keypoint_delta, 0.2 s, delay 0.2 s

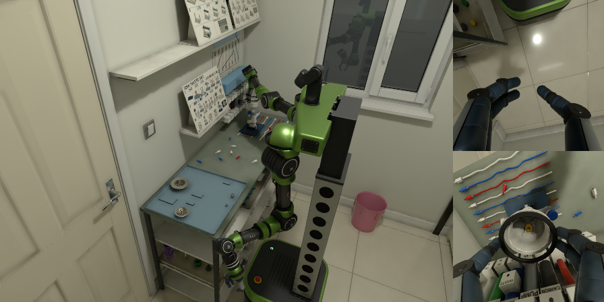R 202 933 2105, 1 100 -1, -66 0 -75, 85, tips 0 -52 145, 12 50 146, -12 49 147. L 38 1305 805, 0 100 0, 69 0 -73, 26, tips 0 22 146, 12 -21 146, -12 -21 146. Base. Camera 1980, 0 56 83, 100 0 0

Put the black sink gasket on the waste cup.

R502508496488499493507500516t500507500i500493500m500494500 L500500500497500503503500496i500500500m500500500 B500500500
